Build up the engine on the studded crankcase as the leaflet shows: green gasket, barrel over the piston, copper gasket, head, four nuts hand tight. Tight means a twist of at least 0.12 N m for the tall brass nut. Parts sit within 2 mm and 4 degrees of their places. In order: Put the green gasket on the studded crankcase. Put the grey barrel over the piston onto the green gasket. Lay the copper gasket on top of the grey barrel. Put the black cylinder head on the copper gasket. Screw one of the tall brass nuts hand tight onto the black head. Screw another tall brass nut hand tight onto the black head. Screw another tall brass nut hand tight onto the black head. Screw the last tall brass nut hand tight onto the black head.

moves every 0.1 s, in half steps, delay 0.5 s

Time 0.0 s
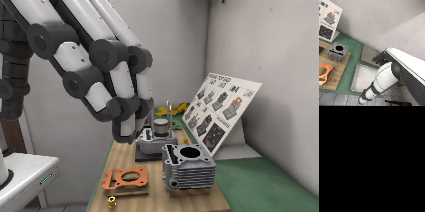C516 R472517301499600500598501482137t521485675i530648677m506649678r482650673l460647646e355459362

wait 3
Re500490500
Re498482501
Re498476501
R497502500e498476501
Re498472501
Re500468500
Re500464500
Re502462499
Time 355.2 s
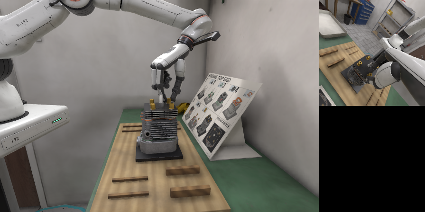C516 R507538405500600499409500459002t521549676i522584678m509562605r486557594l470556584e435455402

R497496500504600499500t503522492i504479492r500500496
R497496500504598499500t503520493i504480493m500500496r500501496l500501497
R500496500503600497500t503519493i503482493m500500496r499501496l500501497
R499496498503600497500t502518494i501484494m500500496r499501496l500501497
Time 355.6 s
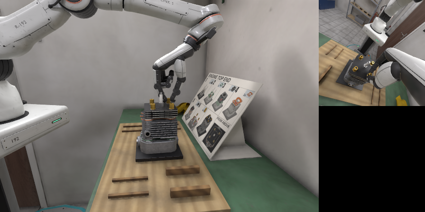C516 R507538405501600498402501522000t521552676i523581677m509561600r486557589l470556580e438458393

R499496498503600497500t502516495i501485495m500500496r499501497l500501497
R499496498502600496500t502515495i502487495m500501496
R499496498500592494500t501514495r500502498l500501498
R499496498500556494500t501513496i502489496m500502498l500501499
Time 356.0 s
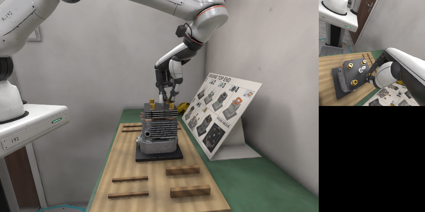C516 R507538405500600498436501577000t521552676i524581677m509562596r486557585l470557576e433450386

Rr500502499
Rt502515495i502486495r499502499
R499496498500500497500t502516495
hold
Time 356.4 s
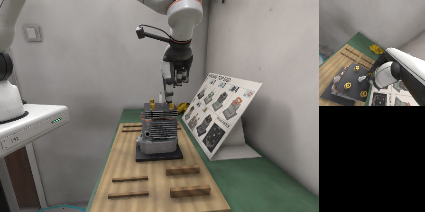C516 R507538405499600499505501600000t522551676i523581677m509562591r486558581l469558573e418435380

R499496498500498497500t501512496i501489496
R499496498500486500500t500504499i500496499
R500496500500470500500t500499500i500501500
R500496500500442500500t500498500
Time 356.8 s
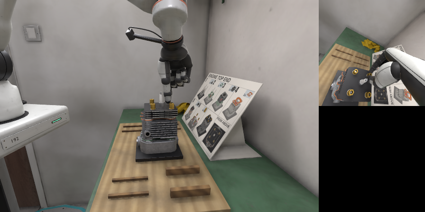C516 R507538405500600499522501598000t522551676i523581677m509564589r485561579l469559572e411430380

R498498501500414500500t499498500i500502500
R497502500498402501500t500498500i500502500
R496502498498402501500i500502500
R496502498498402501500t500499499
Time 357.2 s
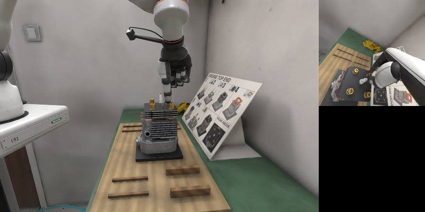C516 R507538405500600499515501599001t522551676i523582678m509564589r485561579l469559572e412431380

R496502498497402503500t500499500m500499502r500499501l500499501
R499502498497402503500i499502500m500497505r500498506l501498505
R499502498497402503500t499498501m500496508r500498505l501498504
R497502497497404503500i499502500m500499510r500498509l501498508
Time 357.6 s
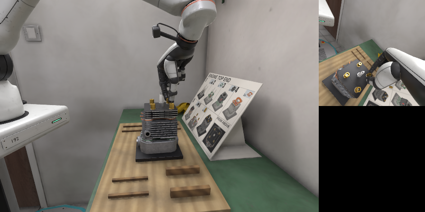C516 R507537405502600500446501584006t522547676i523584678m509564589r485561579l469559572e428444383

R497500497496402501500t500499500m500500506r500500506l500499505
R496500498496412501500i500501500m500501504r500500505l500500504
R496498498496422501500m500500503r500500503l501500502
R496496495496454501500r500500503l501500502
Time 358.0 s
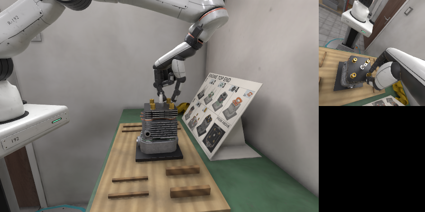C516 R507537405502600501406501535007t522546676i523586678m509562593r485559583l469558575e436454389

R496496498497484500500m499500503l501500502
Rm499501503r500499502l501500502
R497498497l501499501
Rt500502500i500499500l501499501
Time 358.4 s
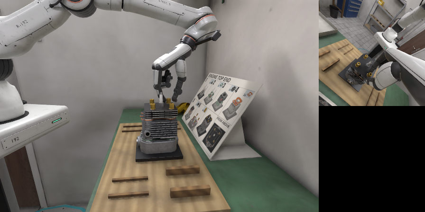C516 R507538405500600501408501461008t521545676i522588678m509561601r486558591l469557581e436456401

Rt500504500i500497500
R497498497500502500500
R497498497500508500500t500503500i500496500
R499498498500518500500t500502500i500496500
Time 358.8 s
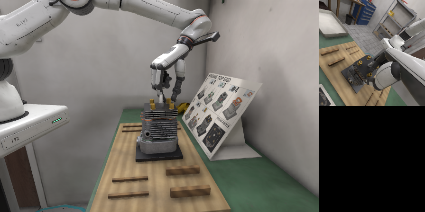C516 R507538405500600500411500455009t521545676i522588678m509561604r486558593l470556584e435455402

R497500500502544499500i500498500
R497500500502572499500t501512496i502488496m500500497r500500497l500501498
R499500498502590499500t502522493i504479492m500500495r500500496l501500496
R497500500503596500500t503524491i504477491r500500496l501501496
R496496498503600500500t503524492i504477491m500500495r500500496l501501496
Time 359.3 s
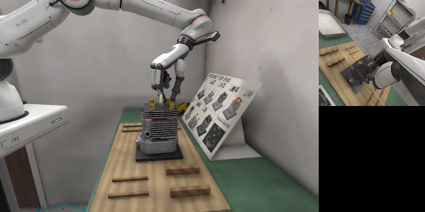C516 R507538405500600499410500457004t522549676i522586678m509562605r486557594l470555584e435455401

R496496498503598500500i503478491m500500496r500500496l501501496
R497496500504598499500t503522492i502479492m500500496r500501496
R497496500505600496500t503521493i502481493m500500496r500501496l500501497
R499496498503600497500t503520493i503483493m500500496r500501496l500501497
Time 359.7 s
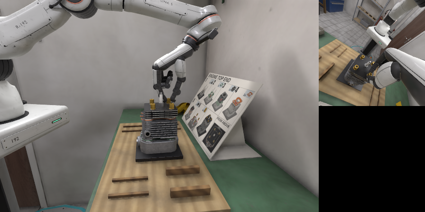C516 R507538405501600499400501503000t521552675i523582677m509562603r486557591l470556582e438458396

R499496498503598497500t503518494i503484494m500500496r500501496l500501497
R499496498502598496500t502517495i502486495m500500496r500501496l500501497
R499496498500594494500t502516494m500501496
R497496497500556494500r499502498l500501498
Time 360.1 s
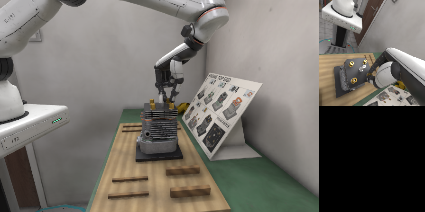C516 R507538405500600498429501570000t521552676i523581677m509562597r486557586l470557577e433450386

R499496498502520496500t502515495i502487496m500501498
Ri502487495r499502499
Rt501516495i502485495r500502499
R497496500500498497500t500512496i501489496
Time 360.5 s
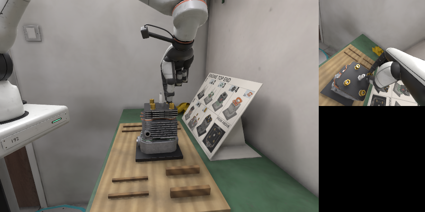C516 R507538405499600499497501600000t522551676i523581677m509562592r486558582l470558574e418435380

R497496500499486498500t500504499i500496499r500499500
R497496500499470498500t500499500i500501500
R498496501500442500500i500501500
R498498501500414500500t499498500i500502500
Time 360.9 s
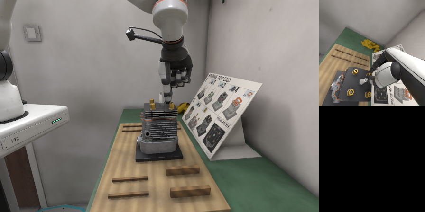C516 R507538405500600499522501597000t523552676i523582677m509564589r486560580l469559572e411430380

R497500500498402501500t500498500i500502500
R496502498500402503500i500503500
R496502498498402504500
R496504498497402503500t500500499i500501500
